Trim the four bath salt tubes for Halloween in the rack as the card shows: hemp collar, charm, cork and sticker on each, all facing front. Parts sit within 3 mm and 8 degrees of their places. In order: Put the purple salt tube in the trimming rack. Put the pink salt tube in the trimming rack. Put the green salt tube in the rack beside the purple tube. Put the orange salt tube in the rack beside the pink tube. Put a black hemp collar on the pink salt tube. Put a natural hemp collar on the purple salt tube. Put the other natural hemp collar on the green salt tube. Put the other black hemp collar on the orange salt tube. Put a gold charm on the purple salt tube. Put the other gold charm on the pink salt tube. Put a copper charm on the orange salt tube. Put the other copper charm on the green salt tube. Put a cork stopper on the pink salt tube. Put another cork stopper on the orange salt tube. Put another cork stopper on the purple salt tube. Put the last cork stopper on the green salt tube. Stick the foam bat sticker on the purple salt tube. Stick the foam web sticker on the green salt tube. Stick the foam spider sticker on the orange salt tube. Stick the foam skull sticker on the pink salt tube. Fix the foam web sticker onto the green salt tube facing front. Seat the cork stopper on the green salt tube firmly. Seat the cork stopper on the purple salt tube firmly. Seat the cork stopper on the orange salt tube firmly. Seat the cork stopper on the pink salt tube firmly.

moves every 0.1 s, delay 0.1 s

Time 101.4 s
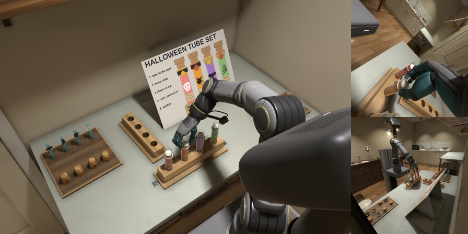C548 R516704404497600501415498447028t513518605i520559606m505558605e563619357

hold
hold
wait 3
R501493501
R501481501
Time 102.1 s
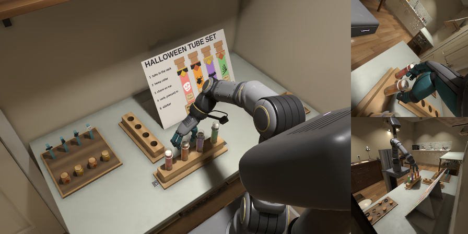C548 R516704404497600501415498447044t513511605i520567606m505567605e563619357

R508473505498505499500
R521472512496514498500
R538476522492524496500
R552481531489531496500
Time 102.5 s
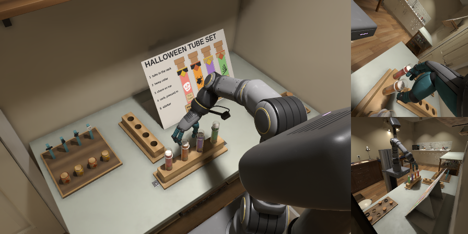C548 R518698405498600500413498451044t513511605i520567606m505567605e563618354

R561484536487535496500
R565487538486537497500
R567488537485538498500
R569489535485538499500
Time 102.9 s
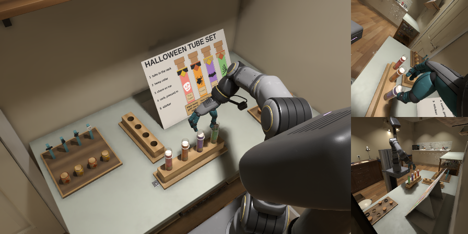C548 R534693414500599488402498483044t513511605i520567606m505567605e567619355

R571490535485538500500
R572492535486538502500
R572493535486538503500
R571494534487538505500
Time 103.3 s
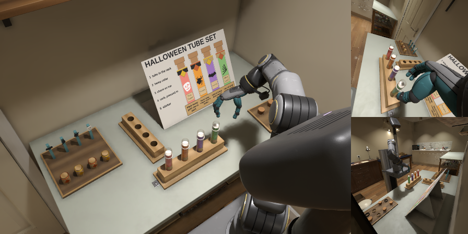C548 R552690423494597475402499518044t513511605i520567606m505567605e573622360

R569495534488538506500
R566496533489537507500
R559496530490534507500
R550496525492529506500
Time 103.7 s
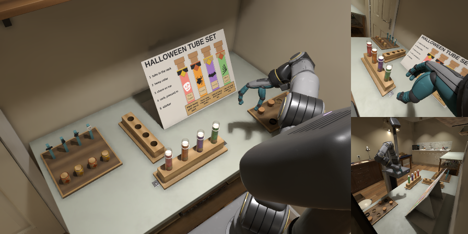C548 R575688435475591467419499559044t513511605i520567606m505567605e581628367

R536497518494521505500
R521498510
hold
hold
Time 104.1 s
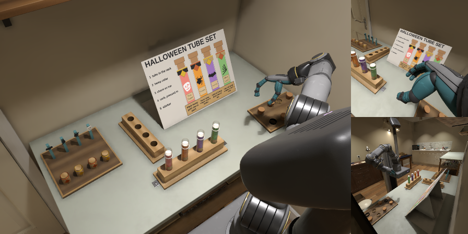C548 R588686441462587468437500577044t513511605i520567606m505567605e587634370

hold
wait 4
R498500501
hold
hold
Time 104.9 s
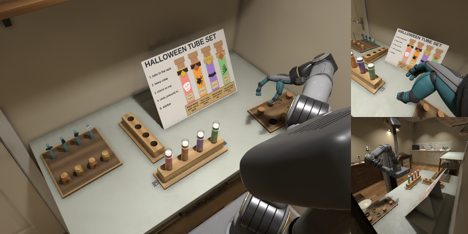C548 R589686442461587469438500578044t513511605i520567606m505567605e587634370

R499500500
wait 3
Rt499498500i499503500m500497498
Rt499491501i497510501m499482490
Rt500484500i496517500m499472474
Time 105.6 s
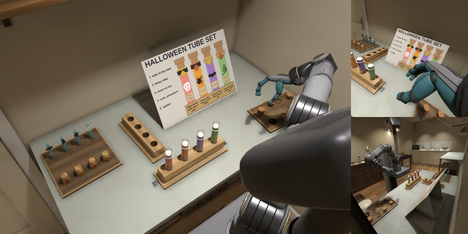C548 R588686442461587469438500578044t513510605i519569606m505565604e587634370

Rt500481499i495516499m500474466
Ri495512497m501485471
hold
Rm501498493
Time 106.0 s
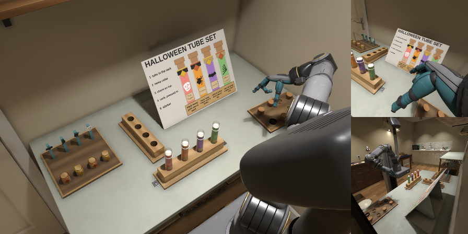C548 R588686442461587469438500578058t513491604i514587605m505536570e587634370

Rm500500495
Rt500499500
Rm500501497
hold
B500492500
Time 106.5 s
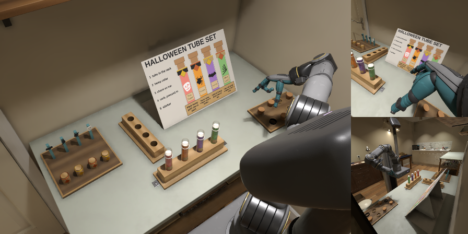C548 R588686442461587469438500578059t513490603i513587604m505536563e587634370

B499478501
B499460501
B499448501
B499443501
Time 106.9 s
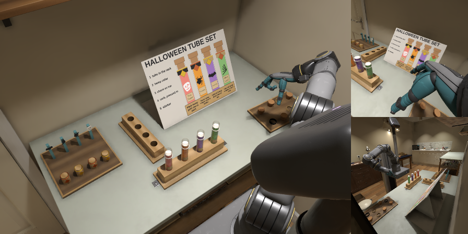C548 R592686444461587469438500578060t513490603i513587604m505537563e594634374

B498445501
B498454501
B499468501
B500485501
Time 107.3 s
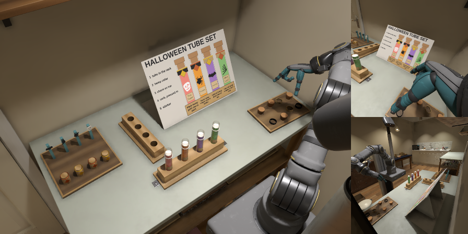C548 R613687458461586469438500578060t513490603i513587604m505537563e611634386

hold
hold
hold
hold
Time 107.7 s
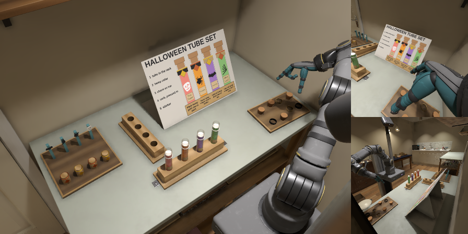C548 R615686460461587469437500578060t513490603i513587604m505537563e614634388

hold
hold
R501512497t500503501i500497501
R502526494t500508501i500491501
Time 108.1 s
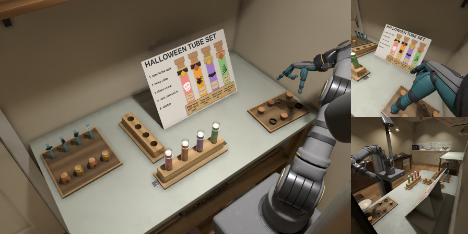C548 R615686460461587469437500578060t513490603i513587604m505537563e614634388

R503543492t500511501i500488501
R503554491t500512500i500490500
R503562491t500511500
R502568492t500511500i500494499
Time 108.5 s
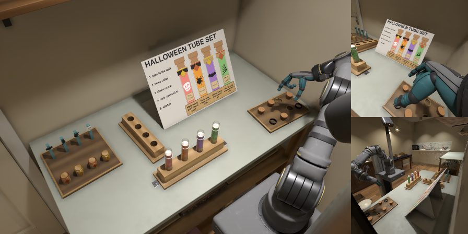C548 R616699458461586469437500578041t513502605i513574606m505537563e615635389

R499569495t500506500i500497500
R496568498t500505500i500496500
R494558502t500501500i500499500
R494547503t500504500i500495500m500500499
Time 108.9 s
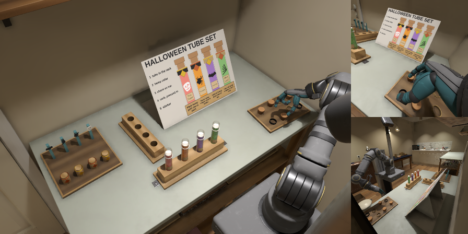C548 R616717456461586468437500578032t513509605i513570606m505537563e618641392

R496530503t500499500i500501500m499500500
Rt500504500i500496500m500500499
Rt500499500i500500499m500500501
Ri500499500
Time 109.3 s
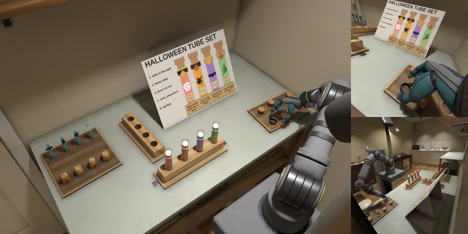C548 R615729457461586468437500578028t513512605i513568606m505537562e620646396

R499500500t500499500
hold
R499500501
R497505504
R495511507
R494517508
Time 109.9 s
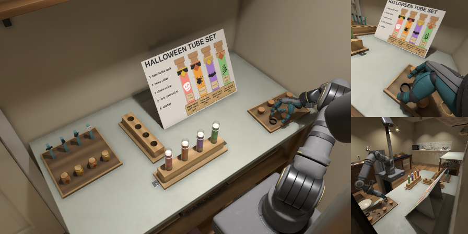C548 R615729457461587469437500578028t513511605i513568606m505537563e620647396

R495519507
R497520505
R498518503
R499514501
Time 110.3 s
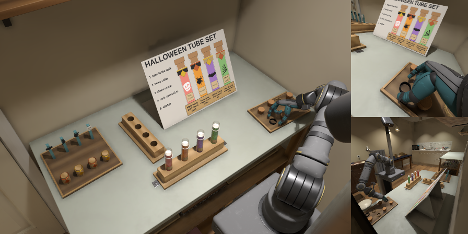C548 R613735459461587468437500578028t513511605i513568606m505537563e620651398

hold
hold
hold
R500501500t500502500i500498500
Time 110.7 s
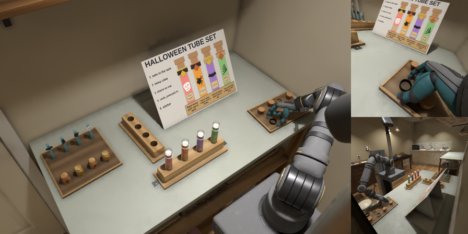C548 R613738459461587469437500578027t513512605i513568606m505537563e621653399

R499500501t499505500i499495500
hold
Ri500495500
R500500500t499504500i500494500
Rt500504500i500493500
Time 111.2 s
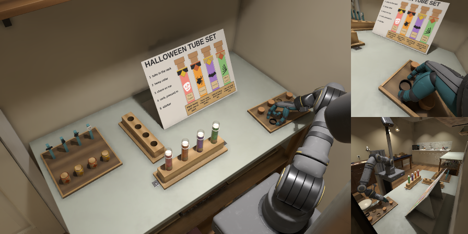C548 R613737460461587469437500578022t513516605i513564606m505537563e621653399

Rt500504500i500493500
R500499500t500505500i500493500
R500491500t500500499i500496499
R499481500t500506499i501491498m500500499
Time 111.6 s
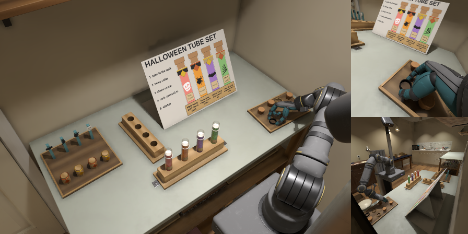C548 R613737460461587469437500578017t513519605i513560606m505537563e621653399

R492470498t501512497i502486496m500500497
R483463493500499500500t501510498i501492498
R467460485500498500500m500500497
R453458477500497500500t501511498i501491498m500500497
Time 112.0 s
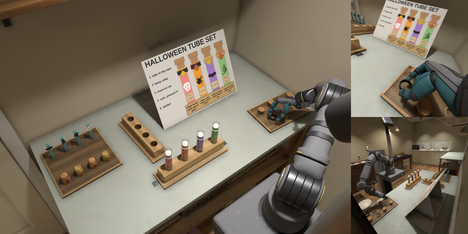C548 R611729459461587469437500578016t513519604i513557605m505537560e619648397

R443460471500497500500t501512498i502488497
R439462467500497500500t501514497i502486496m500500497
R440465466499497500500t501515496i502485495
R440467466499496501500t501517496i502483495m500500497
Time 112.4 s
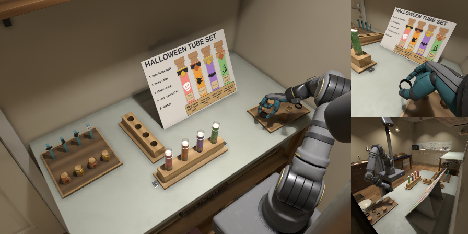C548 R595717450462587468435500576015t513520604i513557606m505537557e611633389

R439467466499496501500t502518495i502483494
R437467465499496501500i502483495m500500498
R438468464500496500500m500500498
R439470462500496500500
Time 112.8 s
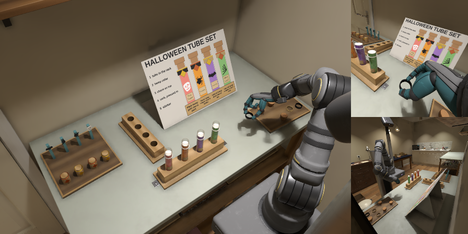C548 R576707440463587466433500574015t513520604i513557605m505537555e602622378

R438471463
R436472463499497500500m500501499
R433473463499497501500
R433474461499496500500
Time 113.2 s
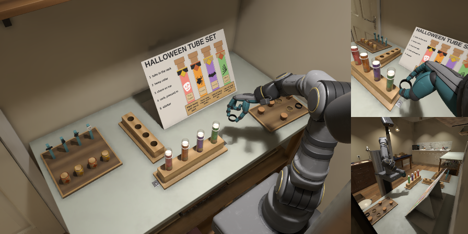C548 R558698429465587465430500572015t513520604i513557605m505537553e594616365

R434476460500496501500
R435478459500496500500
R436481459
R435485460500497500500
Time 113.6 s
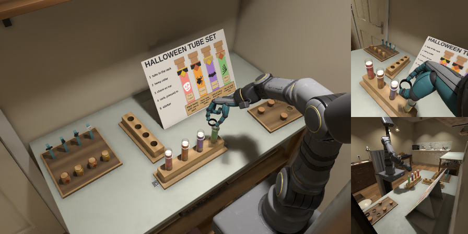C548 R538691416466587464428500569015t513520604i513557605m505538553e588614352

R434491461499497501500
R434498461499496501500
R435506463
R440513466500497501500
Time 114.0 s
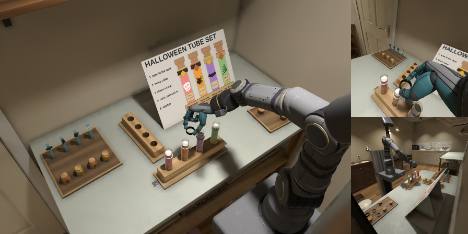C548 R518689404467587463425500566015t513520604i513557605m505538553e586614344

R451520473
R465524480500498501500
R480519489
R490512495500499500500
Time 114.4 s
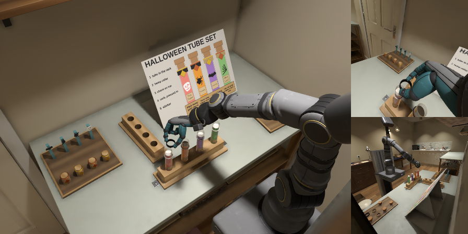C548 R503694396468587462424500565015t513520604i513557605m505538553e585614349

Rt502514496i502485495
Rt501509498i501490498
Rt501507498i501492498
hold
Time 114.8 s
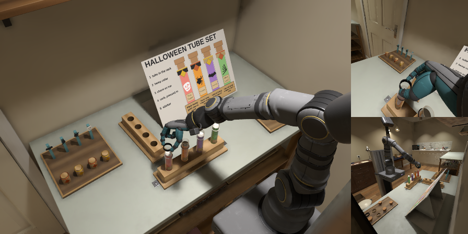C548 R501696395468587461423500564015t514520604i513557605m505538553e584614352

hold
hold
R501500501
R501500502
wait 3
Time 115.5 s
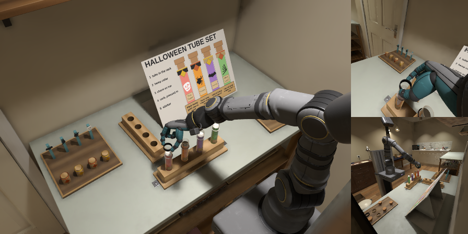C548 R502696395468587462423500564016t514519604i513557605m505538553e584614352

R501500501
R502502500
R502504499501500500500
R502506498
R502507498
R501507499
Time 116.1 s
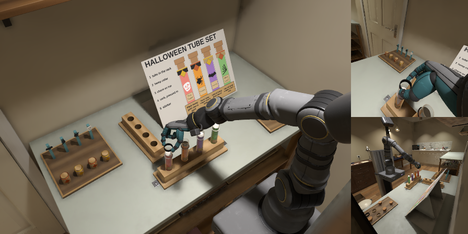C548 R502697395468587462423500564016t514519604i513557605m505538553e584614352

R501508500
R500508501
R500508502
R500507502
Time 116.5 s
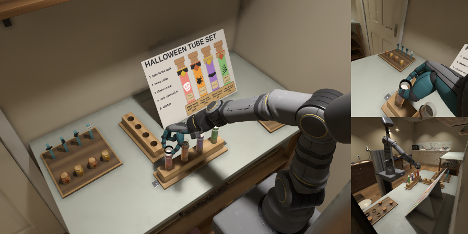C548 R502700394468587462423500564016t514519604i513557605m505538553e584614353

R500507501
R500507501
R500507501
R500508501
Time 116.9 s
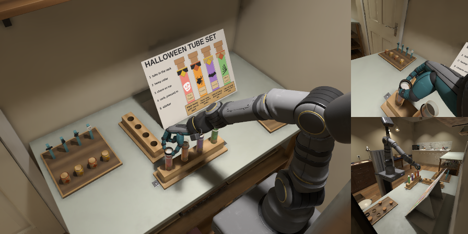C548 R502702394468587462423500564016t514519604i513557605m505538553e584614355

R500509501
R500508500
R500507500
R500505500
